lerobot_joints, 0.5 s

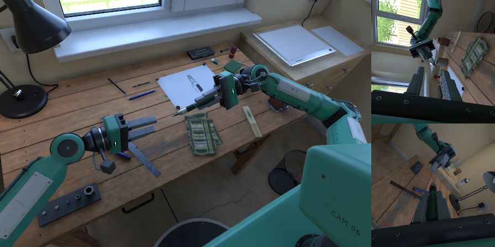R joints 55 60 -51 121 -48 45 -112, 484 -108 218, 1 97 -24, 50 20 84, 14. L joints 49 54 -51 123 134 -38 33, 470 64 212, -1 -100 -8, -1 8 -100, 35. Torso joints 479. Base. Camera 158 205 699, 46 -39 -80, -48 -87 14
{"right_j1.pos": 55.3, "right_j2.pos": 60.0, "right_j3.pos": -51.5, "right_j4.pos": 121.1, "right_j5.pos": -48.1, "right_j6.pos": 45.2, "right_j7.pos": -112.2, "right_grip.pos": 13, "left_j1.pos": 49.5, "left_j2.pos": 54.4, "left_j3.pos": -50.9, "left_j4.pos": 122.8, "left_j5.pos": 133.6, "left_j6.pos": -37.9, "left_j7.pos": 33.2, "left_grip.pos": 32, "t1.pos": 479.2, "forward.pos": 0.0, "left.pos": 0.0, "turn_left.pos": 0.0}

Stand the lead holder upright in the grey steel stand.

{"right_j1.pos": 46.0, "right_j2.pos": 55.1, "right_j3.pos": -48.5, "right_j4.pos": 126.1, "right_j5.pos": -45.5, "right_j6.pos": 34.2, "right_j7.pos": -118.5, "right_grip.pos": 0, "left_j1.pos": 43.1, "left_j2.pos": 57.0, "left_j3.pos": -46.0, "left_j4.pos": 125.9, "left_j5.pos": 139.9, "left_j6.pos": -35.7, "left_j7.pos": 31.1, "left_grip.pos": 34, "t1.pos": 479.2, "forward.pos": -0.1, "left.pos": 0.0, "turn_left.pos": 0.0}
